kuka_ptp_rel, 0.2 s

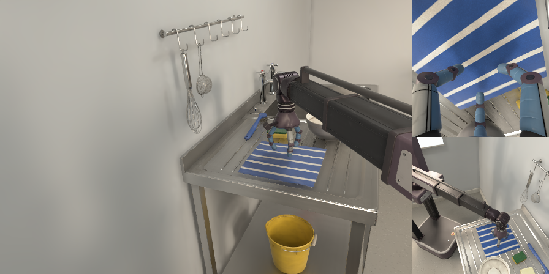R joints 8 185 185 0 -90 9, 851 -111 929, 0 0 -100, 96 -28 0, 71, tips 0 -43 147, 38 22 147, -39 22 147. Torso joints 695. Camera 48 365 1428, 89 -20 -42, -27 -96 -12

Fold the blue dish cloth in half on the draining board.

PTP_REL {A1 -0.85, A2 19.4, A3 19.5, A4 0.36, A5 0.24, A6 -4.45}
GRIP(49.8)
SET_thumb({thumb_x 0.0, thumb_y 6.6, thumb_z 0.1})
SET_index({index_x -6.6, index_y -3.7, index_z 0.0})
SET_middle({middle_x 6.6, middle_y -3.7, middle_z 0.0})
